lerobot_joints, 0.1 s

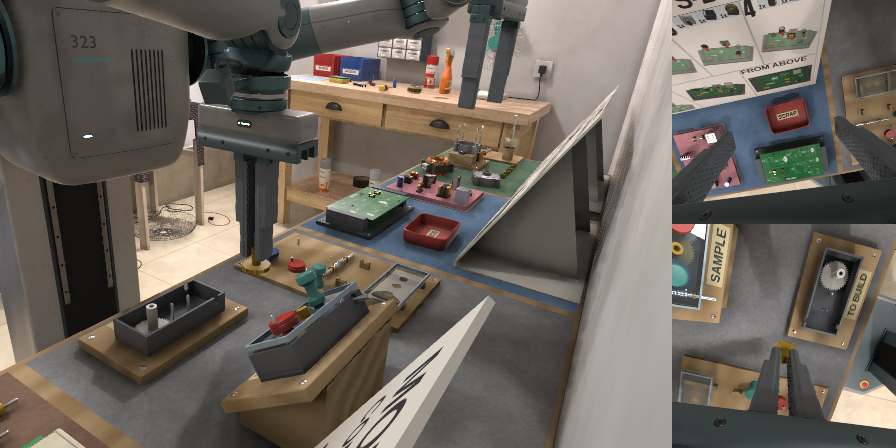R joints 107 25 -100 123 -79 79 -3, 461 -53 93, 1 0 -100, -99 -16 -1, 10. L joints 111 52 -85 97 -74 110 -132, 575 345 261, 0 0 -100, 0 -100 0, 128. Torso joints 580. Camera 820 -436 342, -50 78 -38, 82 57 8
{"right_j1.pos": 107.2, "right_j2.pos": 24.5, "right_j3.pos": -99.9, "right_j4.pos": 123.1, "right_j5.pos": -79.0, "right_j6.pos": 79.5, "right_j7.pos": -2.9, "right_grip.pos": 8, "left_j1.pos": 110.8, "left_j2.pos": 52.2, "left_j3.pos": -84.6, "left_j4.pos": 97.2, "left_j5.pos": -73.9, "left_j6.pos": 109.6, "left_j7.pos": -131.6, "left_grip.pos": 100, "t1.pos": 579.8}

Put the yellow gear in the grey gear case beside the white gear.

{"right_j1.pos": 108.7, "right_j2.pos": 33.0, "right_j3.pos": -101.3, "right_j4.pos": 130.7, "right_j5.pos": -78.6, "right_j6.pos": 79.5, "right_j7.pos": -1.0, "right_grip.pos": 0, "left_j1.pos": 110.8, "left_j2.pos": 52.2, "left_j3.pos": -84.6, "left_j4.pos": 97.3, "left_j5.pos": -73.9, "left_j6.pos": 109.6, "left_j7.pos": -131.6, "left_grip.pos": 100, "t1.pos": 579.9}
